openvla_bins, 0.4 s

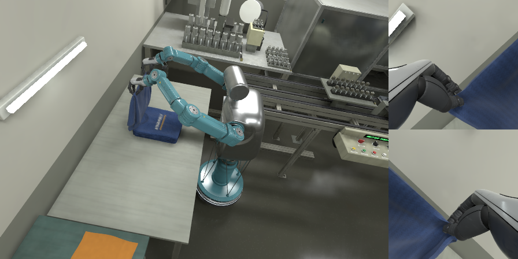R -329 -381 1447, -38 61 70, -92 -32 -22, 0, tips 17 38 124, 17 53 125, 4 48 126. L -361 -226 1299, -38 60 71, 91 38 16, 2, tips 15 -34 125, 22 -50 126, 4 -52 126. Base. Camera 1219, 13 -67 -73

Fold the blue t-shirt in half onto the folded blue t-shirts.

130 130 129 126 130 126 1 128 128 128 128 128 128 128 128 128 130 130 130 128 131 126 0 128 128 128 128 128 128 128 128 128 128 128 128
